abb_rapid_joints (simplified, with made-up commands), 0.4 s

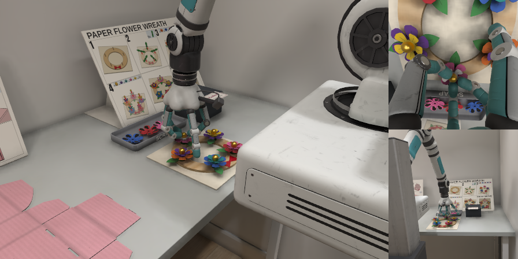R joints 15 37 118 0 25 -56, 498 -117 32, 0 0 -100, 76 65 0, 16, tips 0 -17 132, 90 -29 145, 10 13 133, -9 13 133, -89 -29 145. Torso joints 705. Base. Camera 16 496 442, 53 -72 -45, -80 -60 3
MoveAbsJ [15.1,36.6,117.8,0.4,25.4,-55.8], v10, fine, tool0;
g_MoveTo 16.5;
Set_thumb [0.0,-16.8,132.0];
Set_index [89.8,-28.8,144.9];
Set_middle [9.7,12.8,132.6];
Set_ring [-9.4,12.8,132.7];
Set_little [-89.2,-29.1,144.8];
Set_torso [704.9];
Set_base [0.0,0.0,0.0];

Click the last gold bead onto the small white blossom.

MoveAbsJ [15.0,36.0,117.8,0.4,26.0,-55.8], v20, fine, tool0;
g_MoveTo 26.9;
Set_thumb [0.0,-22.3,132.1];
Set_index [104.8,-34.0,136.2];
Set_middle [14.2,19.4,132.5];
Set_ring [-12.8,18.4,132.7];
Set_little [-104.0,-33.4,136.0];
